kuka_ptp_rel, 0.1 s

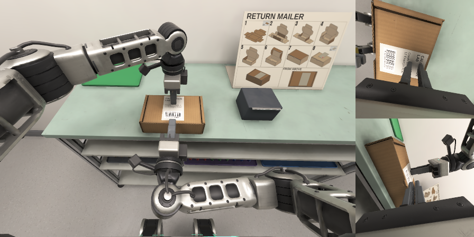R joints 29 11 -92 112 -60 -100 -8, 375 16 88, 100 -4 -4, 4 0 100, 4. L joints 80 11 -84 73 79 -91 -30, 498 14 78, 1 0 -100, 100 -3 1, 16. Torso joints 427. Base. Head 0 52. Camera 115 0 444, 62 0 -78, 0 -100 0

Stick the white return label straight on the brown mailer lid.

R: PTP_REL {A1 0.21, A2 4.07, A3 1.07, A4 4.18, A5 0.77, A6 0.67, A7 -0.55}
R: GRIP(7.1)
L: PTP_REL {A1 0.05, A2 1.03, A3 0.16, A4 2.75, A5 0.22, A6 -0.48, A7 1.68}
L: GRIP(16.1)
